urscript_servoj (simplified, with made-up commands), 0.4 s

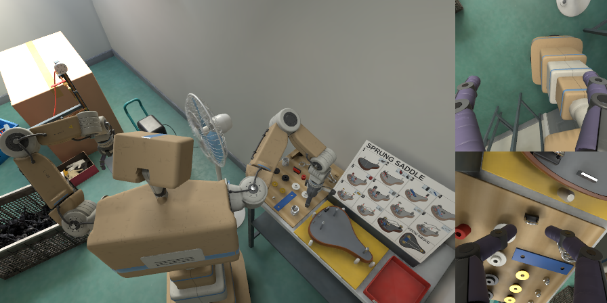R joints 108 29 110 116 58 1 -15, 147 -575 66, 0 0 -100, -78 62 0, 35, tips 0 -26 145, 0 25 146. L joints 143 31 -119 118 -70 39 -98, 331 238 288, 0 0 -100, 0 -100 0, 126, tips 0 75 146, 0 -74 147. Torso joints 521. Base. Camera -432 -192 1203, 63 -3 -77, -13 -99 -7
right: servoj([1.8901, 0.5082, 1.9160, 2.0272, 1.0180, 0.0251, -0.2533])
right: rq_move(184)
right: set_thumb([0.000, -0.026, 0.145])
right: set_index([0.000, 0.025, 0.146])
left: servoj([2.5013, 0.5386, -2.0796, 2.0564, -1.2232, 0.6784, -1.7064])
left: rq_move(0)
left: set_thumb([0.000, 0.075, 0.146])
left: set_index([0.000, -0.074, 0.147])
set_torso([0.521])
set_base([0.000, 0.000, 0.0000])

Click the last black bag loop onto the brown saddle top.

right: servoj([1.8893, 0.5198, 1.9458, 2.0170, 0.9883, 0.0188, -0.0438])
right: set_index([0.000, 0.026, 0.146])
set_base([0.000, 0.000, 0.0004])
